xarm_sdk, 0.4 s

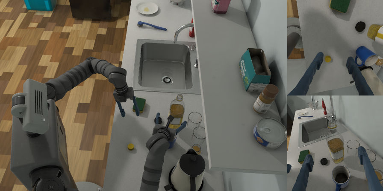R 632 2 242, 53 70 -47, 81 -59 3, 124. L 457 145 166, 18 -27 -94, 90 -34 27, 66. Camera 276 -660 1338, 19 60 -78, 96 -26 3
right.set_servo_cartesian([632.3, 1.6, 241.8, 176.1, -61.8, 57.2])
right.set_gripper_position(850)
left.set_servo_cartesian([457.2, 145.3, 166.4, 163.9, 10.4, 66.1])
left.set_gripper_position(453)

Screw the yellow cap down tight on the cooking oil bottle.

right.set_servo_cartesian([668.6, 58.6, 173.1, 179.8, -61.7, 50.3])
left.set_servo_cartesian([437.6, 53.3, 93.5, 177.3, 3.4, 85.0])
